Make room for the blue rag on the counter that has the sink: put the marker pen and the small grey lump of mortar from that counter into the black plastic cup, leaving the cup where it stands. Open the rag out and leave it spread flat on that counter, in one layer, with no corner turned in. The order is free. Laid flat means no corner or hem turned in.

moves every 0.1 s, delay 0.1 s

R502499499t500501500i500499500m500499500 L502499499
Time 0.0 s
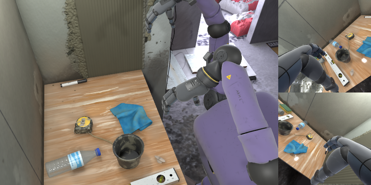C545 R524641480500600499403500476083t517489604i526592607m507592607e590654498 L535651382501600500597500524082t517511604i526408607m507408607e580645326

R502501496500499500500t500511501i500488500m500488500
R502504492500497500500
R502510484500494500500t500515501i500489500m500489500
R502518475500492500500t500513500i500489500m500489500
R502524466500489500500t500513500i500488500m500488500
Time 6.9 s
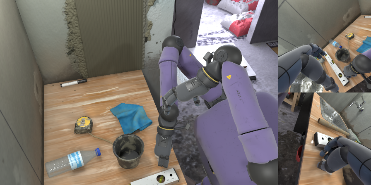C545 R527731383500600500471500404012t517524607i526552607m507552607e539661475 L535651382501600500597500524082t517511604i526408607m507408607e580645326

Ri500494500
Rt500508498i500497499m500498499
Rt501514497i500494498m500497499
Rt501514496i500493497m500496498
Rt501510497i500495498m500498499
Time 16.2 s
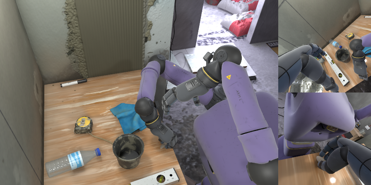C545 R529731403500600499585500447011t517525605i526551606m507551606e524692483 L535651382501600500597499524082t517511604i526408607m507408607e580645326

R505500504500481500500
R505500504500482500500
R504499504501482500500
R504500504501481501500
R504500504500481501500e496495487
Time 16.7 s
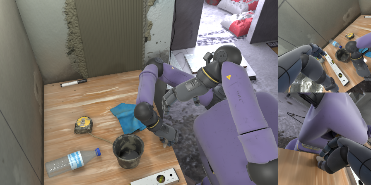C545 R531731406500600499598500479011t517524605i526551606m507551606e521692477 L535651382501600500597499524082t517511604i526408607m507408607e580645326

R504500504500481500500e497493488
R505499504500481500500e496497488
R504500503501482500500e497494488
R504500503501484500500t501503500e499490489
R504499503500486500500
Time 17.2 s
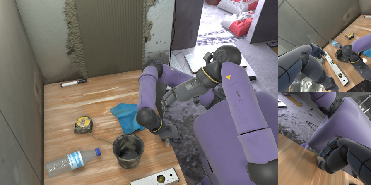C545 R533731408500600500599500513011t517524605i526551606m507551606e521687472 L535651382501600500597500524082t517511604i526408607m507408607e580645326

R503500503500490500500
R502500501500493501500
R502500500
hold
hold
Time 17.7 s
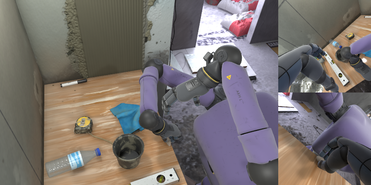C545 R533731408500600499597500524011t517525606i526551606m507551606e520687470 L535651382501600500597500524082t517511604i526408607m507408607e580645326

Rt501502500i500499500
Rt500501500i500499500
Rt500499500i500501500m500501500
Rt500497500i500504500m500504500
Rt500495500i500506500m500506500
Rt500490500i500511500m500511500
Rt500490499
Rt500496499
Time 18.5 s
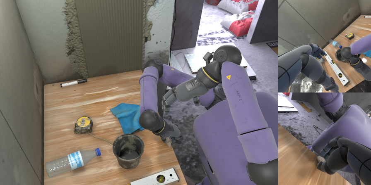C545 R533731409500600499597500524027t517517606i526560606m507560606e520687470 L535651382501600500597499524082t517511604i526408607m507408607e580645326

Rt500501500
hold
hold
R501499500500500502500
R501499500499500504500
R502499499498500507500
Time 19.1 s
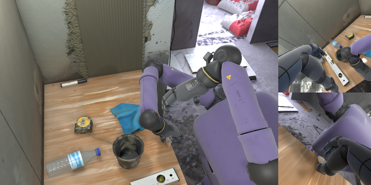C545 R533731409498600499597502524031t517517606i526563606m507563606e521686471 L535651382501600500597499524082t517511604i526408607m507408607e580645326

R503500499498500510500
R503501499497500513500
R503501499496500515500
R503501499496501516500
R503501499497501516500
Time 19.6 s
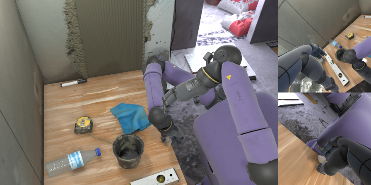C545 R533732408476597494594525523031t517517606i526563606m507563606e523682473 L535651382501600500597499524082t517511604i526408607m507408607e580645326

R503501499497500514500
R502501499497500512500
R502500500498500509500
R502500500499500505500
R502499499499500502500
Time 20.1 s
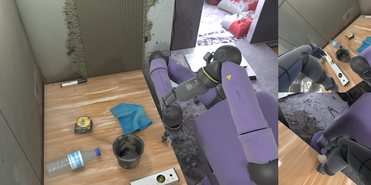C545 R534733408455589490586546521031t517517606i526563606m507563606e526678475 L535651382501600500597499524082t517511604i526408607m507408607e580645326

R501499499500500501500
hold
hold
Rt500506500i500495500m500495500
hold
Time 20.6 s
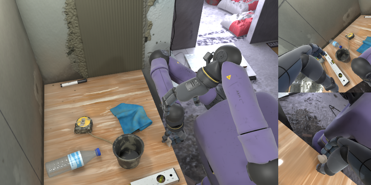C545 R533733408454588490586547521029t517518606i526562606m507562606e526678474 L535651382501600500597499524082t517511604i526408607m507408607e580645326

Rt500506500
Rt500505500i500495500m500495500
hold
Rt500504500i500495500m500495500
Rt499505500i500495500m500495500
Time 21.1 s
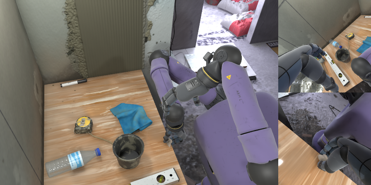C545 R534733408454588490586547521015t517525606i526555606m507555606e526678474 L535651382501600500597499524082t517511604i526408607m507408607e580645326

Rt500502499i500499500m500499500
Rt500507498i500496498m500498499
Rt501511496i500493496m500497498
Rt501512496i500491496m500496498
Rt501509497i500491497m500495499
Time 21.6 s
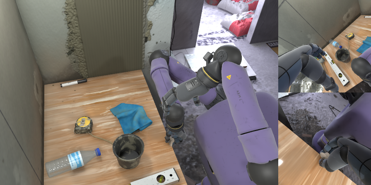C545 R534733408455589490586547521002t518535603i526553606m507553606e526678474 L535651382501600500597500524082t517511604i526408607m507408607e580645326

Ri500491497
Ri500491497m500496499
Ri500490496m500495498
Rt500503499i500493497m500496499
R499496499t499498501i500496499m500499500e498503501
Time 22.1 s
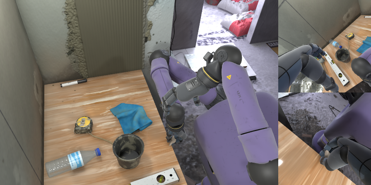C545 R534733408455589490586546521000t518537603i526551606m507551606e526678474 L535651382501600500597500524082t517511604i526408607m507408607e580645326

R499494499t499497501i500497499e499502500
R499492499
R498491499
R495491498t500499501
R490493498t500499501
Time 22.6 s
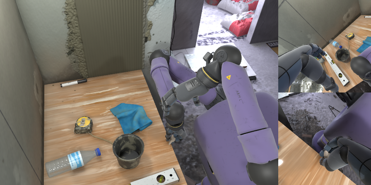C545 R533730408454588489586547521001t517534604i526551606m507551606e526677475 L535651382501600500597499524082t517511604i526408607m507408607e580645326

R486495498
R483496498
R482497498i500499500
R483498498
R487498499
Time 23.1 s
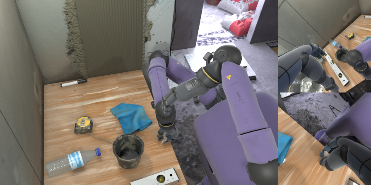C545 R523728407455589490586547521001t517533604i526550606m507550606e525679474 L535651382501600500597499524082t517511604i526408607m507408607e580645326

R491499499
R496499499
hold
hold
R501496500499502500500
R500493500498504500500e499504503
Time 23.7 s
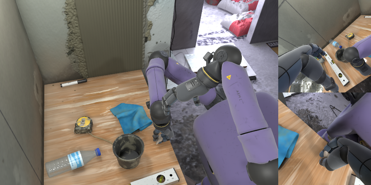C545 R520728407454588490586547521001t517533604i526550606m507550606e525679474 L535651382501600500597500524082t517511604i526408607m507408607e580645326

R499489501496508499500
R498486502495511498500
R497482503494514498500
R495481503493516499500
R495481503493517499500
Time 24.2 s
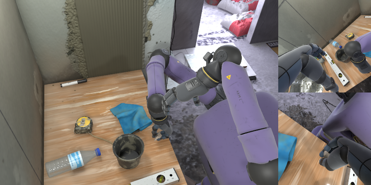C545 R519722408455589491589545499001t517533604i526550606m507550606e528679480 L535651382501600500597499524082t517511604i526408607m507408607e580645326

R495482502494517500500
R494483501495517500500
R494483501495517500500
R494483502495517500500
R494483502494517500500
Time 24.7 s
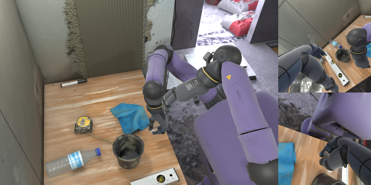C545 R515713410453588495584543467001t517533604i526550606m507550606e532677484 L535651382501600500597499524082t517511604i526408607m507408607e580645326

R494484501494517500500e504501507
R494484500495517500500
R492486497495517500500
R491489493496518500500
R489493488496518501500
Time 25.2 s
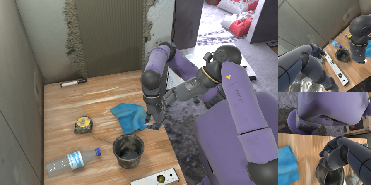C545 R510705410453588502568537437001t517533604i526550606m507550606e534675486 L535651382501600500597499524082t517511604i526408607m507408607e580645326

R487495484497518501500
R486497481497518501500
R486498480497518501500
R486499480497518501500
R486499480497518501500
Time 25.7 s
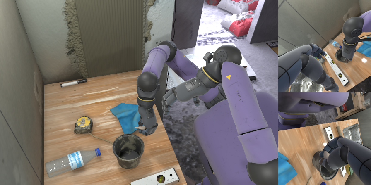C545 R502704401455588512543534416001t517533604i526550606m507550606e533670479 L535651382501600500597499524082t517511604i526408607m507408607e580645326

R486499480497517500500e493496481
R486500480497516500500
R488505483497514499500
R491509487498511498500
R494516491499506496500
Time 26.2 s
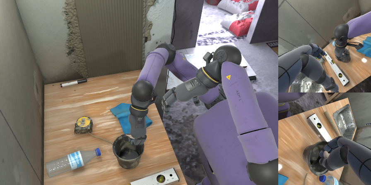C545 R495706392461590520517529406001t517533604i526550606m507550606e530668471 L535651382501600500597499524082t517511604i526408607m507408607e580645326

R496520494498502493500
R497522497498500491500
R497521498497499490500
R499518497497499490500
R499515498498499491500
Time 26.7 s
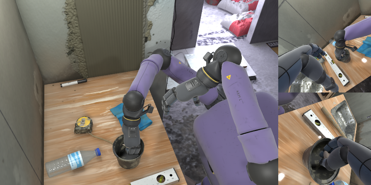C545 R492717389476595518518522404001t517533604i526550606m507550606e525675469 L535651382501600500597499524082t517511604i526408607m507408607e580645326

R500510498499499493500
R500506499499500495500
Rt500496501i500502501m500503501
Rt500489501i500508501m500509501
Rt500485501i500512501m500512501
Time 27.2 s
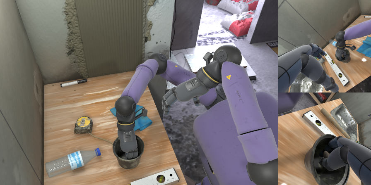C545 R492722389485598516520519404004t517532605i526551606m507551606e523678468 L535651382501600500597499524082t517511604i526408607m507408607e580645326

Ri500510500m500510500
Rt500493500i500506500
Ri500503500
Ri500502500
Rt500499500
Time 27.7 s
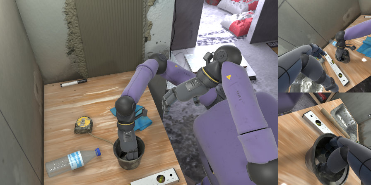C545 R492722389485598516520519404029t517518606i526563607m507563607e523678468 L535651382501600500597499524082t517511604i526408607m507408607e580645326

R502499499
hold
hold
R501494500499500501500
R501488500499501501500
R502480500497502502500
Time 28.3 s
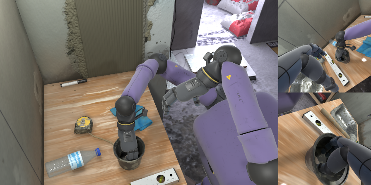C545 R492721389484598515520518404030t517518606i526563607m507563607e524677469 L535651382501600500597499524082t517511604i526408607m507408607e580645326

R502473500496504503500i500499500
R501468502495506504500
R499468505495508503500t500494500i500506500m500506500
R496474510495510501500t500482500i500518500m500518500
R494480515496513499500t500474499i500528500m500525500
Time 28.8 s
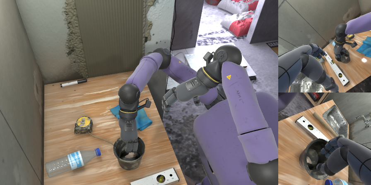C545 R492706390481598509509511401036t517515606i526566607m507566607e529672473 L535651382501600500597500524082t517511604i526408607m507408607e580645326

R492487519496515497500t500478499m500521500
R490492522496516496500t500486498m500513499e505505516
R489494523496517496500e504506515
R489495523497518495500
R489494522497518495500
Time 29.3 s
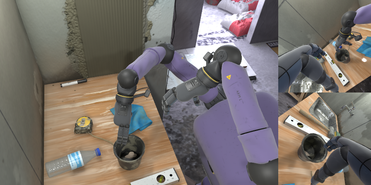C545 R486701402489599505480503402083t517489604i526592607m507592607e533673482 L535651382501600500597499524082t517511604i526408607m507408607e580645326

R489494522497517496500
R490494523497517496500
R490495522497517496500
R489496521497518497500
R488498520497518498500
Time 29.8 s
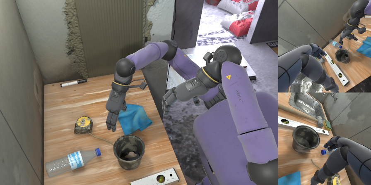C545 R480699414499600501450500413083t517489604i526592606m507592606e537674489 L535651382501600500597499524082t517511604i526408607m507408607e580645326

R488500519497518499500
R489501518497518500500
R489500518498518500500
R488501518498518500500
R488501517498518500500
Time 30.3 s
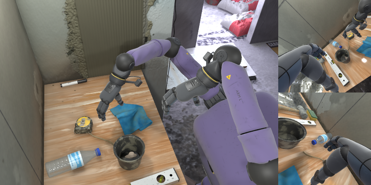C545 R473700424500600496424497435083t517489604i526592606m507592606e541674494 L535651382501600500597499524082t517511604i526408607m507408607e580645326

R489501517498518500500
R489501518498518500500e501502503
R489501517498517500500e500503502
R493500510499511500500
hold
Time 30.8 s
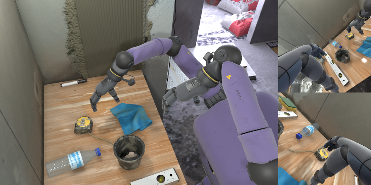C545 R467702434499600491407496463083t517489604i526592606m507592606e543675496 L535651382501600500597499524082t517511604i526408607m507408607e580645326

R502498499
hold
R501499501500501500500
R496500507499508500500
R491500514498515500500
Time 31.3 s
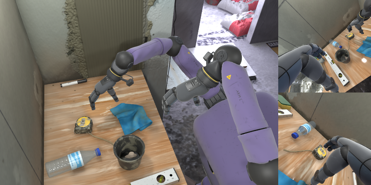C545 R466702435499600491406496466083t517489604i526592606m507592606e543675496 L535651382501600500597500524082t517511604i526408607m507408607e580645326

R489500517498518500500
R488501518498518500500
R488501518498518500500
R489501518498518500500
R489501518498518500500
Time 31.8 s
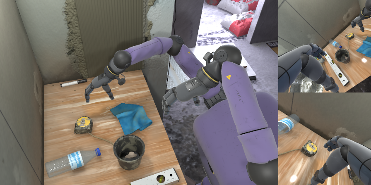C545 R459703444496599488400496498083t517489604i526592606m507592606e544674496 L535651382501600500597499524082t517511604i526408607m507408607e580645326

R489501517498518500500
R488501517498518500500
R488501517498518500500
R489501518498519500500
R489501518498519500500
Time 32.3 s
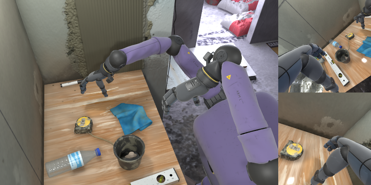C545 R452705454492599485405497532083t517489604i526592606m507592606e542672493 L535651382501600500597499524082t517511604i526408607m507408607e580645326

R489501517498518500500
R488502517498518500500
R487503518498518500500
R487505518498518501500
R485508519498518502500
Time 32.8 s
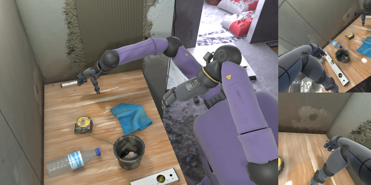C545 R445707464487598485422500562083t517489604i526592606m507592606e538671488 L535651382501600500597500524082t517511604i526408607m507408607e580645326

R483511519498518502500
R481513520498518503500
R480514520498518503500
R480514520498518503500
R481514519499518503500
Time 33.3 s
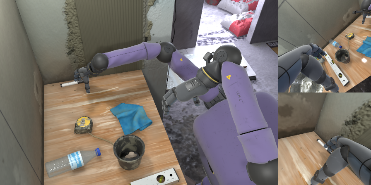C545 R434714476478597486447500585083t517489604i526592606m507592606e530676480 L535651382501600500597500524082t517511604i526408607m507408607e580645326

R483513517499516503500
R485511514499513503500
R490507510499510503500
R495503506500506502500
R499500503500503501500
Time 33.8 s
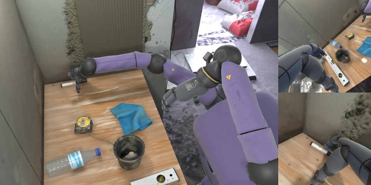C545 R425721484471595490469500595083t517489604i526592606m507592606e522683472 L535651382501600500597499524082t517511604i526408607m507408607e580645326

hold
hold
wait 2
R503498499
R503497499
hold
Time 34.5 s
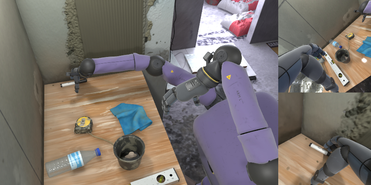C545 R425721484471595491471500596083t517489604i526592606m507592606e522683471 L535651382501600500597499524082t517511604i526408607m507408607e580645326

hold
hold
R501499502
R500502507501500499500
R499505510502500499500
R498507509
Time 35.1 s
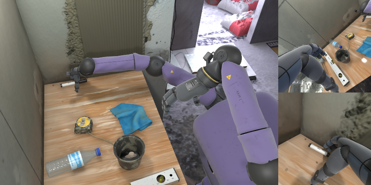C545 R424722487472596492471500596083t517489604i526592606m507592606e521685471 L535651382501600500597500524082t517511604i526408607m507408607e580645326

R499508507501500500500
R501510504
R502510501
R502510500
R502507499
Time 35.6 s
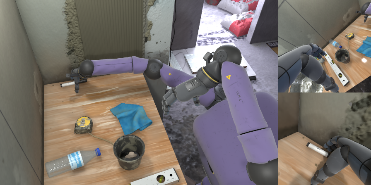C545 R423728490472596493471499596083t517489604i526592606m507592606e520688471 L535651382501600500597499524082t517511604i526408607m507408607e580645326

R502505499
R502502499
R502501499
hold
R502499499
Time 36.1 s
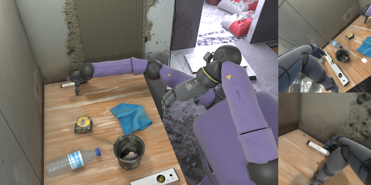C545 R423730490472596493471499596083t517489604i526592606m507592606e520689471 L535651382501600500597499524082t517511604i526408607m507408607e580645326

R502500499
hold
Rt500505501i500495500m500495500
hold
Rt500506501i500495500m500495500
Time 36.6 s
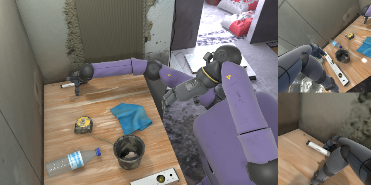C545 R423731490472596493471499596083t517491605i526590607m507590607e520690471 L535651382501600500597499524082t517511604i526408607m507408607e580645326

Rt500507501i500495500m500495500
Rt500506500i500495500m500495500
Rt500505500i500495500m500495500
Rt500504500i500495500m500495500
Rt500505500i500495500m500495500
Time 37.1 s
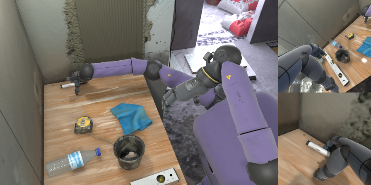C545 R423731490472596493471499596066t517500606i526582606m507582606e520690471 L535651382501600500597499524082t517511604i526408607m507408607e580645326

Rt500506500i500495500m500495500
Rt500505500i500495500m500495500
Rt500505500i500495500m500495500
Rt500504500i500495500m500495500
Rt500504500i500495500m500495500
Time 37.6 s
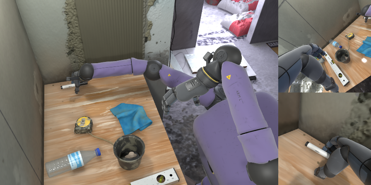C545 R423731490472596493471499596052t517507606i526575606m507575606e520690471 L535651382501600500597499524082t517511604i526408607m507408607e580645326

Rt500504500i500495500m500495500
Rt500504500i500495500m500495500
Rt500504500i500495500m500495500
Rt500504500i500495500m500495500
Rt500504500i500495500m500495500
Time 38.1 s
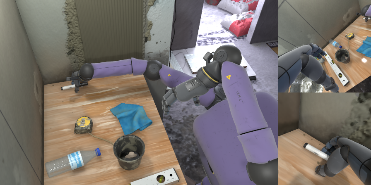C545 R423731490472596493471499596039t517513606i526567607m507567607e520690471 L535651382501600500597499524082t517511604i526408607m507408607e580645326

Rt500504500i500495500m500495500
Rt500498500i500495500m500495500
Ri500495500m500495500
Ri500495500m500495500
Ri500495500m500495500
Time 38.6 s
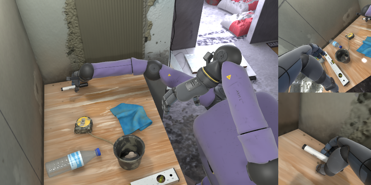C545 R423731490472596493471498596031t517514606i526560607m507560607e520690471 L535651382501600500597500524082t517511604i526408607m507408607e580645326

Ri500495500m500495500
Ri500495500m500495500
Ri500495500m500495500
Ri500495500m500495500
Ri500495500m500495500
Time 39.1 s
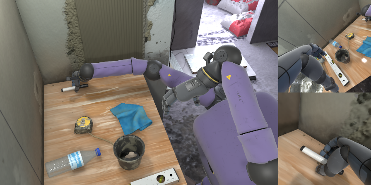C545 R423731490472596493471498596025t517513606i526553607m507553607e520689471 L535651382501600500597499524082t517511604i526408607m507408607e580645326

Ri500495500m500495500
Ri500495500m500495500
Ri500495500m500495500
Rt500506500i500499500m500499500
Rt500512499i500496498m500498499
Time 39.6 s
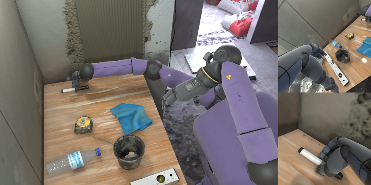C545 R423731490472596493471498596018t517513606i526546606m507546606e520689471 L535651382501600500597499524082t517511604i526408607m507408607e580645326

Rt501517497i500493496m500496498
Rt501518496i500490495m500495497
R502500499t501515497m500494498
Rt501516497i500489495m500493498
hold
